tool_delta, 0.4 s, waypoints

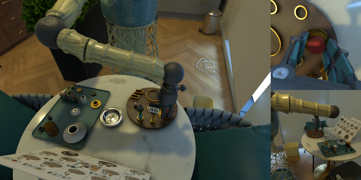R 129 621 456, -1 100 0, 7 0 -100, 44. Camera 1431, -2 72 69, 100 3 0

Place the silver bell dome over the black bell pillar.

R492498379500500497500
